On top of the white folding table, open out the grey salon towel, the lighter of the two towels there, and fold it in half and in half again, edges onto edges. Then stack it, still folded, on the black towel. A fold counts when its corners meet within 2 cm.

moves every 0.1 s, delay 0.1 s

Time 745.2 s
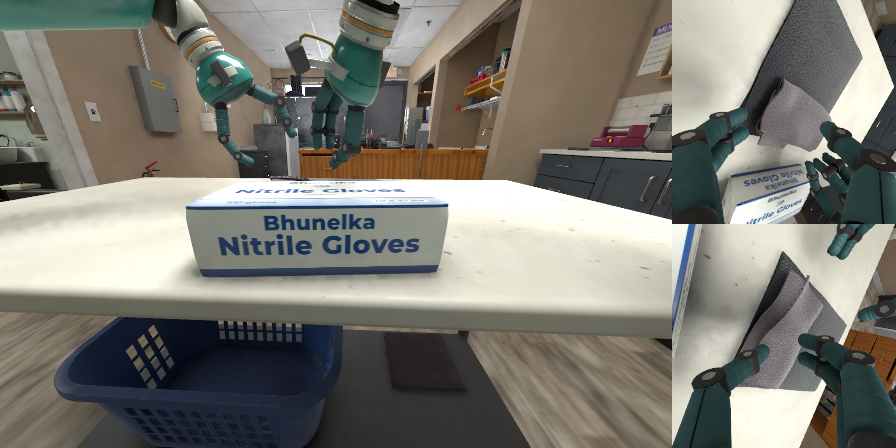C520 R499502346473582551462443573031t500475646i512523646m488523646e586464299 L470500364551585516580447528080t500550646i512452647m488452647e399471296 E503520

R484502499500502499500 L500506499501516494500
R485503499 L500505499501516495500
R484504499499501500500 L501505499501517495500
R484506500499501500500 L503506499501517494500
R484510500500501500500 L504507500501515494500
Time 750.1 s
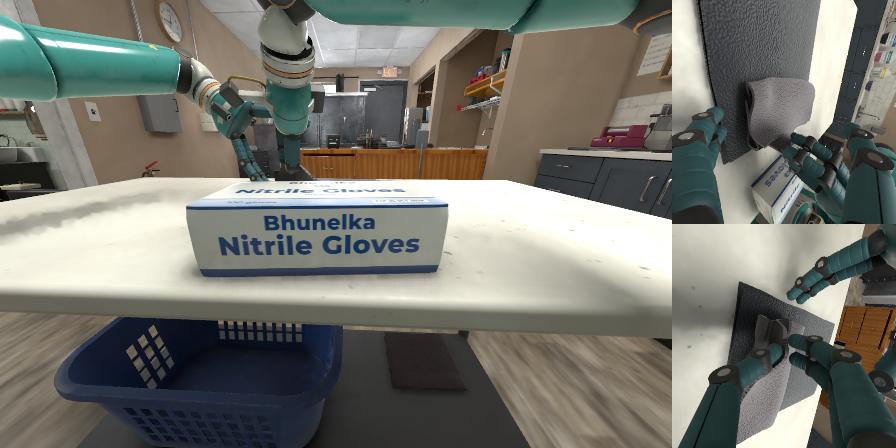C520 R482507353484574565482433572005t500490646i512512646m488512646e564467303 L475504369578561490561421492126t500575645i512426646m488426646e414479302 E503520

R500501499501503500500t500505500i500495500m500495500 L499497500499500495500
Rt500506500i500494500m500494500 L500497500500500495500
R500500500t500502499m500493499 L500497500500500495500
Ri500492499m500492499 L499497500499500495500
Ri500491498m500496498 L500497501499500495500
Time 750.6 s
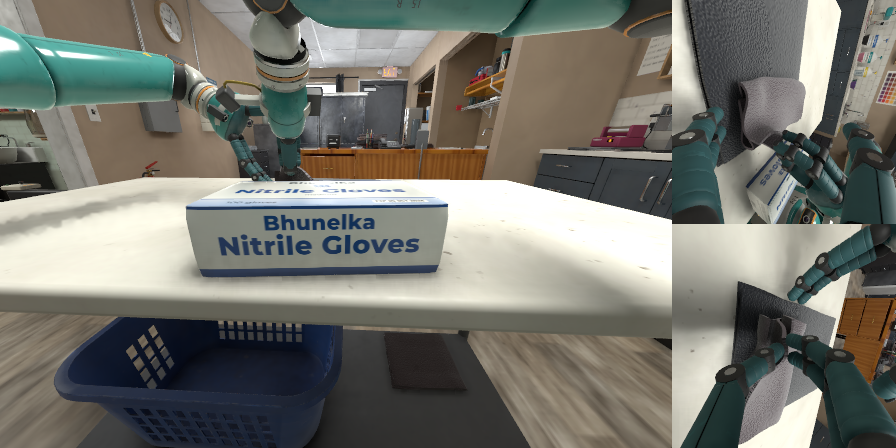C520 R482508353487573567485432572002t500491648i512509648m488511648e563468303 L474502369584554489553416493126t500575645i512426647m488426646e413481302 E503520

Rt500507497i500495498m500495498 L500497501499500495500
Rt500513495i500493496m500492496 L500497500499500495500
Rt500518492i500490494m500488494 L500497500500500496500
Rt500519491i500488494m500486494 L500498500500500498500
hold
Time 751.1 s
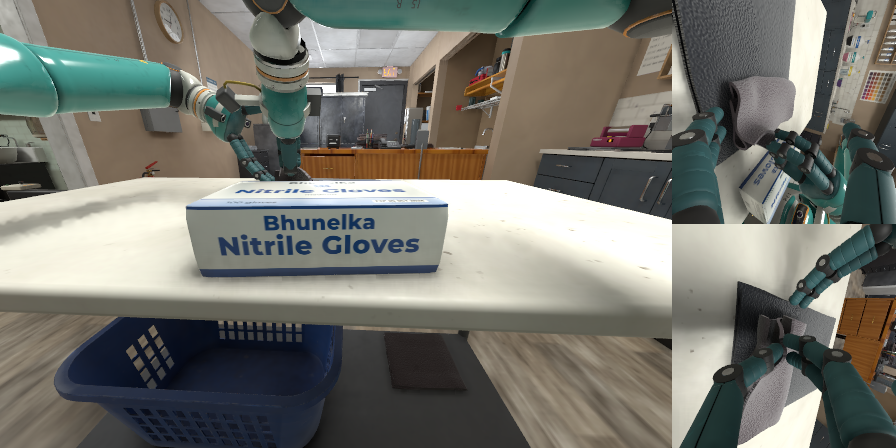C520 R482508353487573567485432572000t500491647i512507647m488510648e563468303 L474500369588546488545411494126t500575645i512426647m488426646e414482302 E503520

L500500500
hold
Rt500517492i500489495m500486494
R500499502498502500500t500509495i500496497m500493496
R500498503495503499500t500494498i500509499m500506498
R499498504494503499500t500483499i500518500m500515499
R499498504495503500500t500481500i500519500m500516500
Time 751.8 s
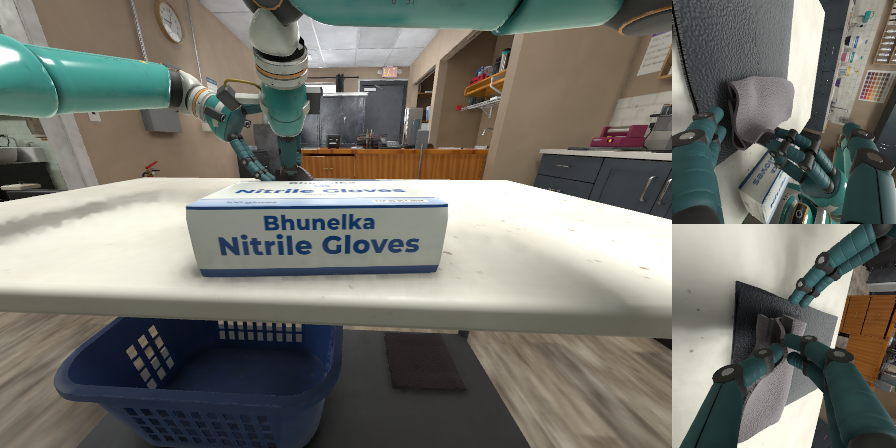C520 R482507354489576564487435575002t500490646i512509647m488511647e561467303 L474500369588545488545411494126t500575645i512426647m488426646e414482302 E503520

R499499504495503500500t500486500i500513500
R499499503494503499500t500494500m500505500
R500499503494503499500t500499500
R500499503495502499500
R500500504495502499500
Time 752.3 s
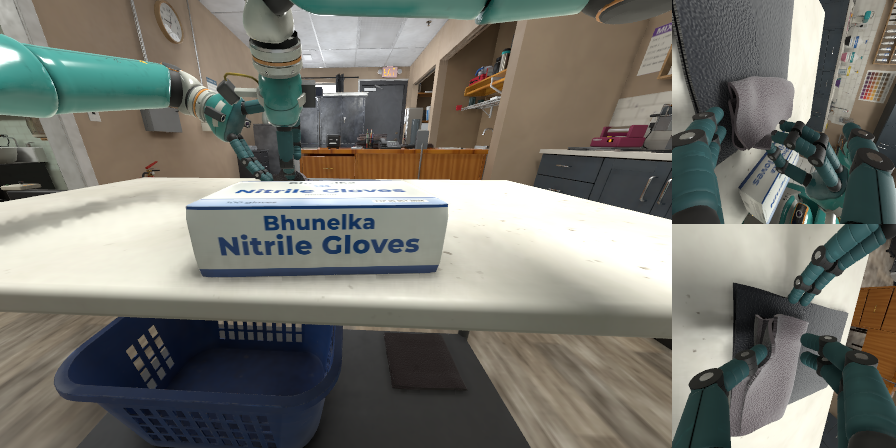C520 R481507356493582557490443582036t500472646i512526646m488526647e557465303 L474500369588545488545411494126t500575645i512426647m488426646e414482302 E503520

R500500504494503500500
R500500503494503500500
R500500503495503499500
R500502503495502499500
R500503502495502500500
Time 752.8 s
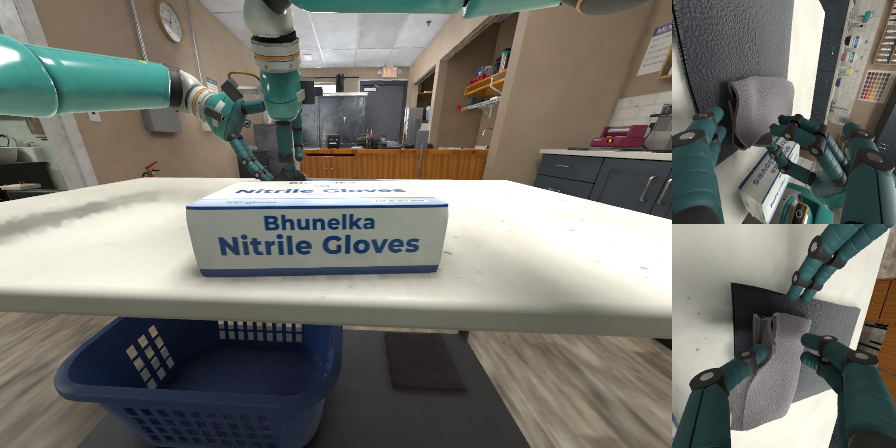C520 R482507358497588548494452587036t500473646i512526646m488526647e552464302 L474500369588545488545411494126t500575645i512426647m488426646e414482302 E503520

R500504502495502500500
R500505502495502500500
R500505502495502500500
R501505502495503500500
R501505502495503500500
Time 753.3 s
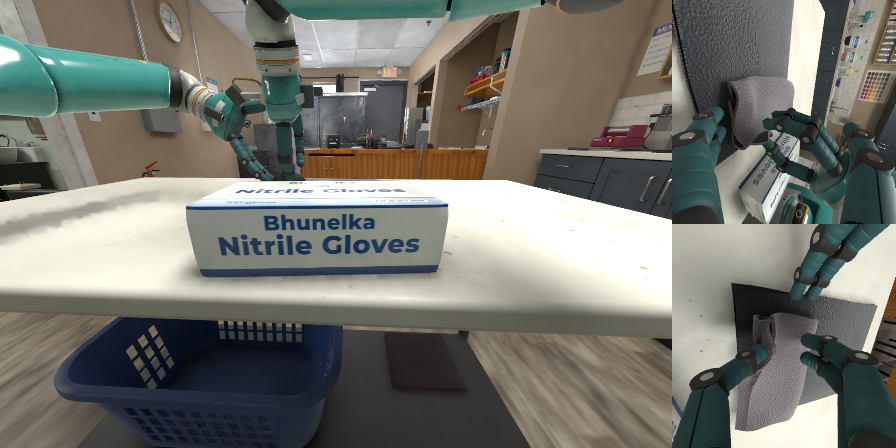C520 R482509359499592540497460592036t500473646i512526646m488526647e548464302 L474500369588545488545411494126t500575645i512426647m488426646e414482302 E503520

R500505502496502500500
R500503501
R500501500499500500500t500500499
hold
hold
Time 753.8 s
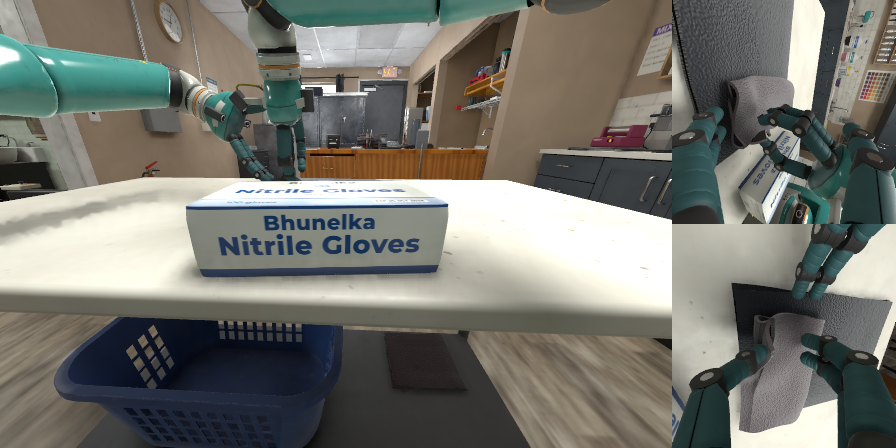C520 R482511359500594534500466594036t500473646i512526646m488526647e545465301 L474500369588545488545411494126t500575645i512426647m488426646e414482302 E503520

R500501500t500504500i500496500m500495500
R500501499501501500500
R500501498i500496500m500495500
R500501497500501500500t500504501i500496501m500495500
R501502498t500504501i500496501m500495500
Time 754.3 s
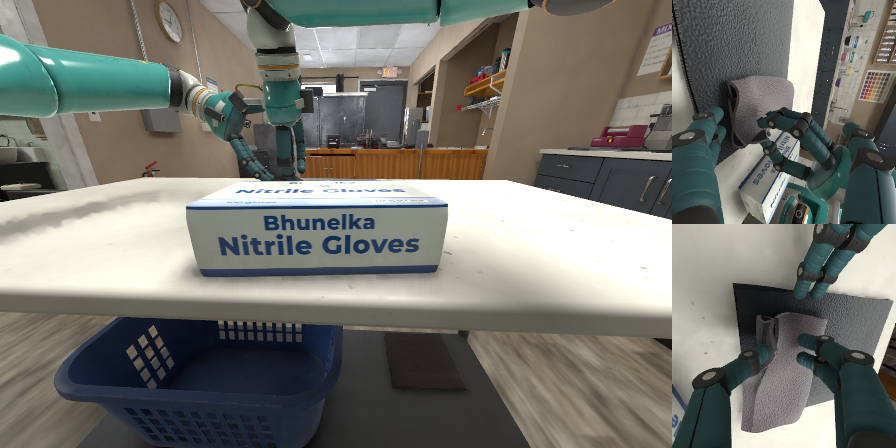C520 R482511358500594534501466594028t500477645i512523646m488521647e546465302 L474500369588545488545411494126t500575645i512426647m488426646e414482302 E503520

R500502498500501500500t500504500i500495500m500495500
R500501498t500505500i500494500m500494500
R500501497500501500500t500505500i500494500m500495500
R501501497t500505500i500494500m500494500
R500501498500501499500t500505500i500494500m500494500
